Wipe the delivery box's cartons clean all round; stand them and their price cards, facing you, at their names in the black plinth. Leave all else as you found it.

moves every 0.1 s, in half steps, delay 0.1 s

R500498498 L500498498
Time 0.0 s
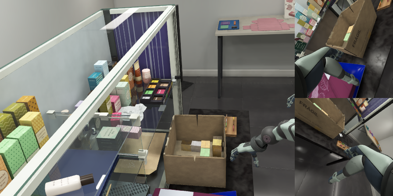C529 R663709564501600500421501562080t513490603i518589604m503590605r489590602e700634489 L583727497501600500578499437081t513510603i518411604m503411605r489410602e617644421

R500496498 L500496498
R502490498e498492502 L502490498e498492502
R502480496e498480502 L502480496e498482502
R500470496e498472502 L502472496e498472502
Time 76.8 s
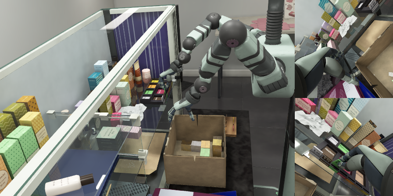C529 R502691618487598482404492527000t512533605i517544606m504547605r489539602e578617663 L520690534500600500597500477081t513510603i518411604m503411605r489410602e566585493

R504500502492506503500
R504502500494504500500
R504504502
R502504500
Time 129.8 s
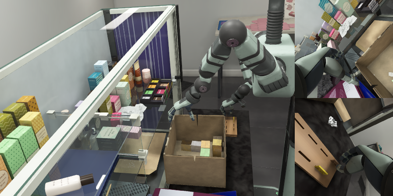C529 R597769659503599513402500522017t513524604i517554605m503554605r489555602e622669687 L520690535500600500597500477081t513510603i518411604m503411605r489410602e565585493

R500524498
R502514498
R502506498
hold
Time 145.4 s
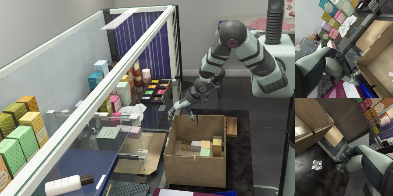C529 R560732640501600500403501522017t513524605i518554605m504554606r490554602e605639688 L520690535500600500597500477081t513510603i518411604m503411605r489410602e566585493

R579542516500498500500e609556532
R575536517e604558521
R578536518502498502500e595554509
R582536522e564546499
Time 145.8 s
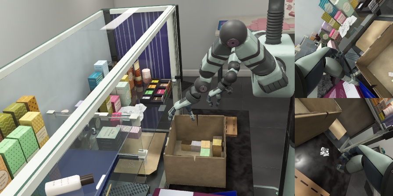C529 R578741644502600501402502522017t513524605i518554605m504554606r490554602e628652692 L520690535500600500597500477081t513510603i518411604m503411605r489410602e565585493

R584536524504500502500e538536495
R584538524504500502500
R580542522
R574544519504500502500
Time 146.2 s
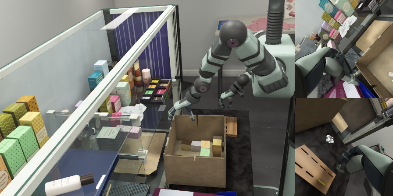C529 R597750649501600503402501522017t513524605i518554605m504554606r490554602e634658691 L520690535500600500597500477081t513510603i518411604m503411605r489410602e565585493

R557546514504500500500
R539550507
R520548503504500500500
R508542499
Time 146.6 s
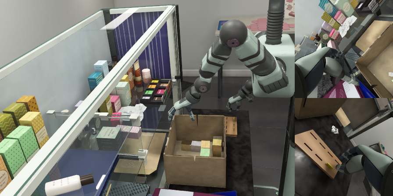C529 R606761651501600505402500521017t513524605i518554605m504554606r490554602e631668688 L520690535500600500597500477081t513510603i518411604m503411605r489410602e565585493

R502532498
R502520500502500500500
R502510500
hold
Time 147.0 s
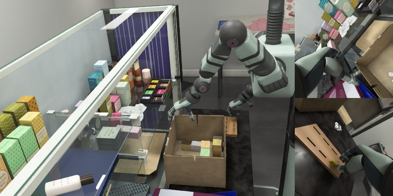C529 R606766651502600506402500522017t513524605i518554605m504554606r490554602e628672686 L520690535500600500597500477081t513510603i518411604m503411605r489410602e565585493

hold
R502508498
R504516498502498500500
R504524498
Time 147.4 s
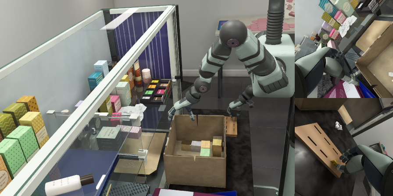C529 R606768651502600507402500521017t513524605i518554605m504554606r490554602e627674685 L520690535500600500597500477081t513510603i518411604m503411605r489410602e565585493

R502528500
R502524500
R502516498
hold
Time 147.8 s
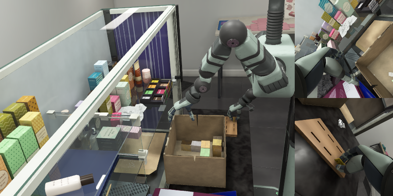C529 R607774651502600507402500521017t513524605i518554605m504554606r490554602e626677683 L520690535500600500597500477081t513510603i518411604m503411605r489410602e565585493

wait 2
Rt500504500i500496500m500496500r500496500
R500500500t500505500i500495500m500494500r500495500
Rt500505500i500495500r500495500
Rt500505500i500494500m500494500r500495500
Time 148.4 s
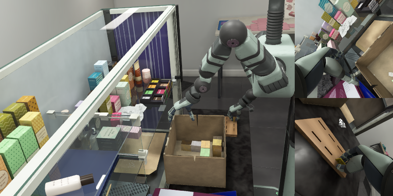C529 R606774651502600507402500521009t513528605i518550605m504550606r490550602e626677683 L520690535500600500597500477081t513510603i518411604m503411605r489410602e565585493

R502498498t499505500i500495500m500494500r500495500
Rt499505500i500494500m500494500r500495500
Rt500505500i500495500m500499499r500495500
Rt500503499i499497499m500498499r500494500
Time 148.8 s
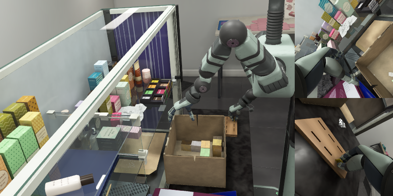C529 R606774651502600507402500521001t512532605i518545606m503545607r490545602e626677683 L520690535500600500597500477081t513510603i518411604m503411605r489410602e565585493

Rt501507497i499496498m500497498r500495500
Rt501509496i499495497m500496498
R502498500t501511496m500495498
R502492500t501512496i500495498r500498500
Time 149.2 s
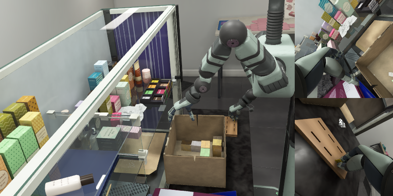C529 R606774651502600507402500521000t512532605i517543606m503544605r490539603e626677683 L520690535500600500597500477081t513510603i518411604m503411605r489410602e565585493

R498484498m500496499
R492474497e509480511
R477462494
R461452489498502500500
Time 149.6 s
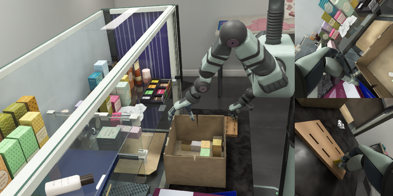C529 R605769651502600507402500521000t512532605i518542605m503543606r490538603e627673685 L520690535500600500597500477081t513510603i518411604m503411605r489410602e565585493

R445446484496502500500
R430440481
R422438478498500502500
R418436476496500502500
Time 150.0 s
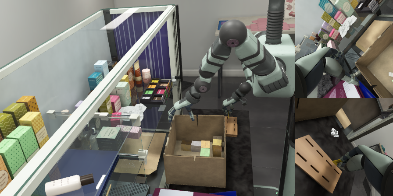C529 R591757648502600505402500521000t512532605i518542605m503543606r490538603e625663689 L520690535500600500597500477081t513510603i518411604m503411605r489410602e565585493

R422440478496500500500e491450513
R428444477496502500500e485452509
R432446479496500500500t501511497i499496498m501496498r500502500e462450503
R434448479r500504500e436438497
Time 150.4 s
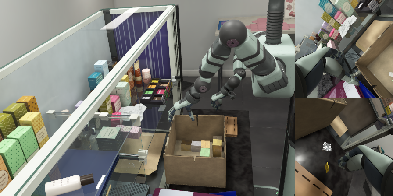C529 R574744643500600502402500522000t511535604i518541605m503541605r490538603e620652691 L520690535500600500597500477081t513510603i518411604m503411605r489410602e565585493

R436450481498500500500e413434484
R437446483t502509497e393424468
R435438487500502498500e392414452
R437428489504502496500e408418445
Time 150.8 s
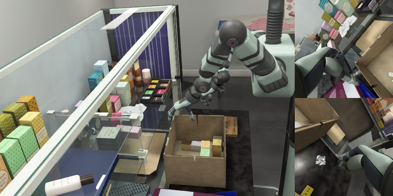C529 R558732639500600501402499521000t511535604i517540605m504541605r490541603e599636685 L520690535500600500597500477081t513510603i518411604m503411605r489410602e565585493

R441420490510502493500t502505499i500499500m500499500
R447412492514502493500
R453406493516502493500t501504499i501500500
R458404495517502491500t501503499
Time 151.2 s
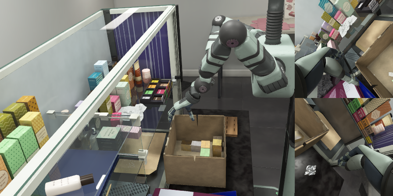C529 R545714638503600508402501522000t512535605i517542605m504542606r490542603e587617672 L520690535500600500597500477081t513510603i518411604m503411605r489410602e566585493

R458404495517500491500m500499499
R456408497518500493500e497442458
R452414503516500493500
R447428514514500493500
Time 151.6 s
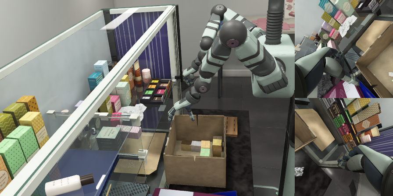C529 R535693638509597521403504523000t512534605i518541605m503541605r490542603e587603662 L520690534500600500597500477081t513510603i518411604m503411605r489410602e566585493

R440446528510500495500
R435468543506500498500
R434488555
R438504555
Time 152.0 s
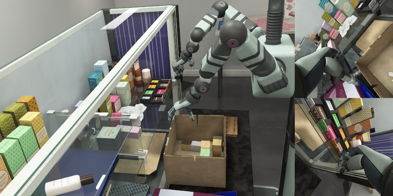C529 R521683645513595527403507524000t512534605i518541605m503541605r490542603e586602660 L520690534500600500597501477081t513510603i518411604m503411605r489410602e566585493

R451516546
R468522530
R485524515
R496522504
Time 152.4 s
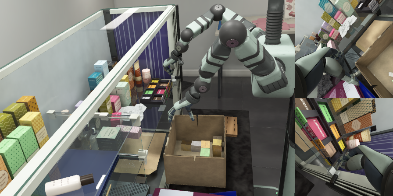C529 R511687654513595527403507524000t512534605i518541605m503541605r490542603e583607661 L520690535500600500597500477081t513510603i518411604m503411605r489410602e566585493

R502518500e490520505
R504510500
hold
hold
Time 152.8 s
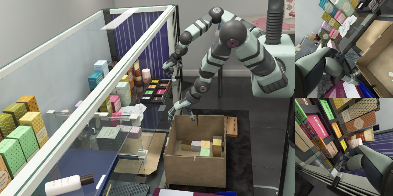C529 R511690654513595527403506524000t512534605i518541605m503541605r490542603e582609662 L520690534500600500597500477081t513510603i518411604m503411605r489410602e566585493

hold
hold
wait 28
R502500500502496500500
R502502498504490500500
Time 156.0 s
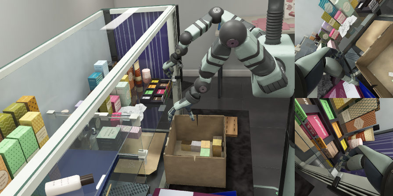C529 R511690654513595528403506523000t512535604i518541605m503541605r490542603e582609662 L520690534500600500597500477081t513510603i518411604m503411605r489410602e566585493

R504504498506488500500
R506506500506486502500
R504506500504488502500
R502508500502494500500
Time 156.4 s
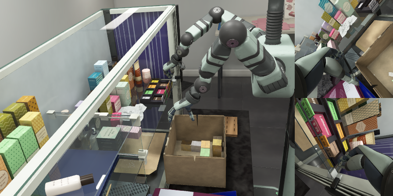C529 R511692654509594532401505513000t512535604i518541605m503541605r490542603e583609663 L520690534500600500597500477081t513510603i518411604m503411605r489410602e566585493

R502508500
R502506500
R502506498
R504504498
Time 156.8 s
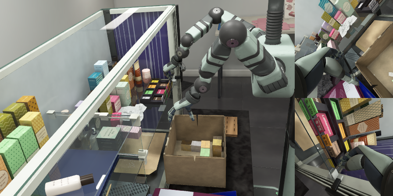C529 R511694654509594533401506513000t512535604i518541605m503541605r490542603e582610663 L520690535500600500597500477081t513510603i518411604m503411605r489410602e566585493

R504502500
hold
hold
hold
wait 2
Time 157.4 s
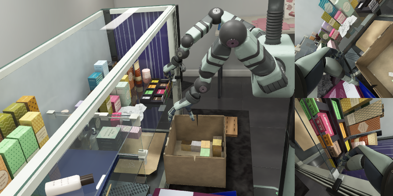C529 R511694654509594533401506513000t512535604i518542605m503541605r490542603e582610663 L520690534500600500597500477081t513510603i518411604m503411605r489410602e566585493

hold
hold
hold
hold
hold
hold
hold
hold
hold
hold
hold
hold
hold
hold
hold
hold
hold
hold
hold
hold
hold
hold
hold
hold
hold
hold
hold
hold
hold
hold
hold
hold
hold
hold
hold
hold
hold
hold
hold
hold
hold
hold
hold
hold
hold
Rt501504499
hold
hold
Rt501503499
hold
hold
hold
Rt501504499
hold
hold
hold
Rt501503499
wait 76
R502492500t500501499i500501500m500501500r500502500
R504484500t500492501i501511502m500509501r500507500
R510476495t500480501i501520502m500520502r499523501
R519472489t500477500i501524501m500521500r500525500
R537474479t500482499i499521499m500513499r500518499
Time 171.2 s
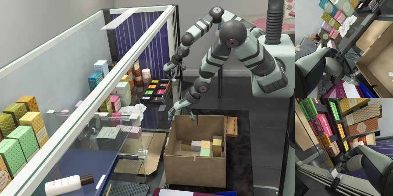C529 R512690654509594533401505513018t512523605i519552608m503554607r489556604e584607663 L520690535500600500597500477081t513510603i518411604m503411605r489410602e566585493

R554480470i499509498m500510499r501508499
R569494463500498498500i499506498
R577512460498494494500t501500500
R574530469495488486500e509508515
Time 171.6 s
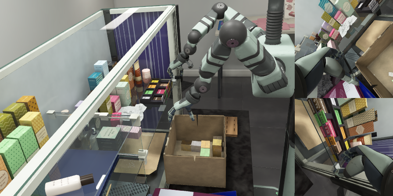C529 R525688647510594533401506511044t512510604i518567606m503567606r490568603e588603664 L520690534500600500597500477081t513510603i518411604m503411605r489410602e566585493

R565548479495482480500e506522524
R557566490492474475500e504536530
R552580498490466469500
R550584502488462467500
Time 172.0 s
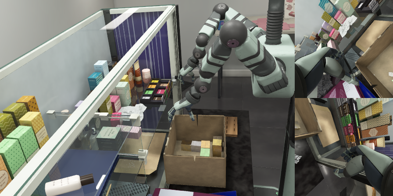C529 R539700642520593531403523494045t512511604i518568606m503568606r490568603e590610670 L520690534500600500597500477081t513510603i518411604m503411605r489410602e566585493

R552584502486460471500
R556582500482456475500
R558580500478454478500
R560578500477452484500e527562538
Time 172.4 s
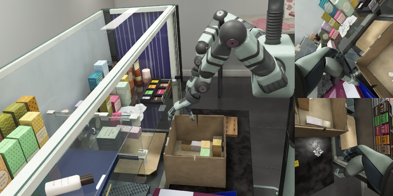C529 R551719642531591528417540460045t512511604i518568606m503568606r490568603e593621678 L520690535500600500597500477081t513510603i518411604m503411605r489410602e566585493

R564578499475450490500
R568574499472448498500
R572570501470446504500
R576568502471446512500
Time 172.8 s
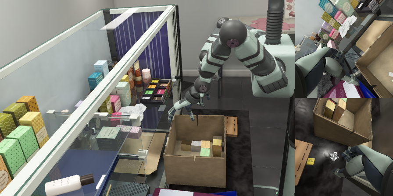C529 R565736642527594520442532425045t512511604i518568606m503568606r490568603e602634686 L520690535500600500597500477081t513510603i518411604m503411605r489410602e566585493

R578566502471448518500
R572562503474452522500
R563562505478460522500
R544562505483472517500
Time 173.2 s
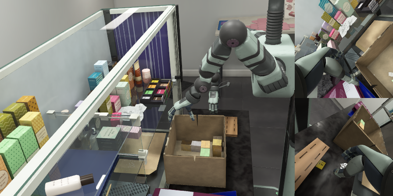C529 R580751642508599506472508404045t512511604i518568606m503568606r490568603e610644690 L520690535500600500597501477081t513510603i518411604m503411605r489410602e565585493

R528562502489480513500
R514556499e485544489
R506546498
R502532500
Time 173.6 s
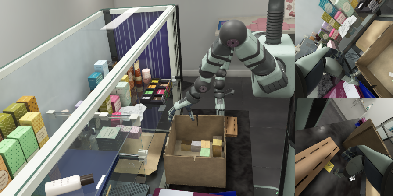C529 R585764643500600500484500401045t512511604i518568606m503568606r490568603e608654687 L520690535500600500597500477081t513510603i518411604m503411605r489410602e565585493

R502520500
R502510498
R500502498
hold
